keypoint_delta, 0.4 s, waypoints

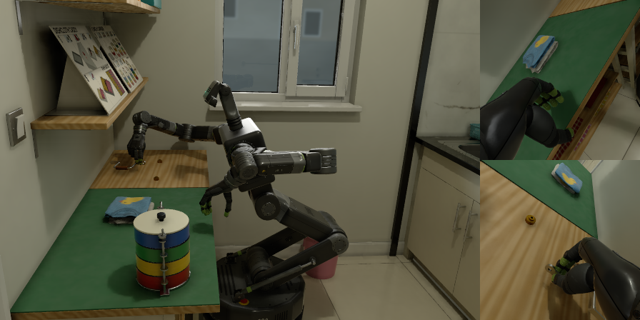R -474 652 1928, 0 100 0, -6 0 -100, 0, tips 15 40 124, 19 54 125, 6 52 126, -10 43 56, -22 41 51. L -60 632 1339, -1 100 0, 93 0 -37, 50, tips 15 -15 125, 21 -79 126, 4 -80 125, -13 -79 122, -27 -82 109. Base. Camera 700, 1 31 95, 100 -3 0

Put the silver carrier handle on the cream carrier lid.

R501498492500500501500500501t500532484i500484493m498482489r500500500l501500500 L501504492504500499496500503t500500500i500500500m500500500r500500500l500501500 B502579501
